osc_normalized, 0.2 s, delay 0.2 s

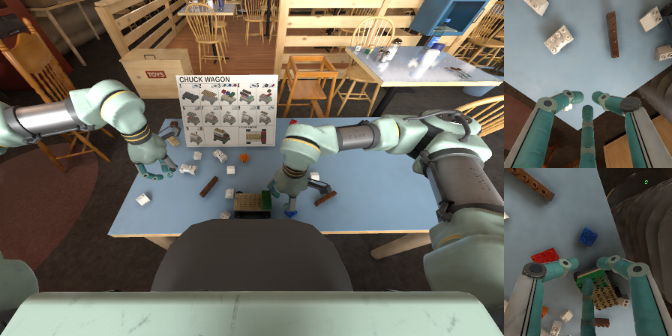R 358 -105 809, 1 0 -100, -58 82 -1, 33, tips 0 -25 145, 21 12 144, -21 12 144. L 420 280 861, 0 0 -100, -23 -97 0, 16, tips 0 16 146, 14 -8 146, -13 -8 147. Base. Head 0 52. Camera 101 1 1292, 62 0 -79, 0 -100 0

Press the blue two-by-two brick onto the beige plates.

[-0.026, -0.029, -0.003, 0.000, 0.001, 0.216, 0.36, 0.000, 0.000, 0.000, 0.000, 0.000, 0.000, 0.000, 0.000, 0.000, 0.000, 0.000, 0.000, 0.000, 0.000, 0.000, 0.78, 0.000, 0.000, 0.000, 0.000, 0.000, 0.000, 0.000, 0.000, 0.000, 0.000, 0.000, 0.000, 0.000, 0.000]
